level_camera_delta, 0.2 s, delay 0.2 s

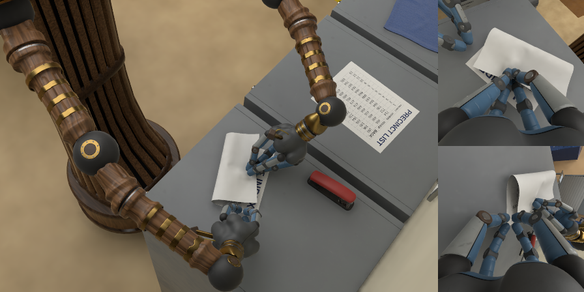R 109 1326 478, 19 66 72, 80 -53 28, 13, tips 0 -17 179, 16 0 179, 0 16 179, -17 0 179. L 151 1336 627, -68 67 -30, -71 -50 49, 0, tips 0 10 181, 9 2 183, -3 -9 183, -11 1 184. Camera 1362, 3 89 46, 100 -4 0

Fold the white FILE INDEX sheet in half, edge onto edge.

R502499498498507500521t500489500i511500500m500511500r489500500 L502498496494503506500t500479488i468499482m503533481r535500481
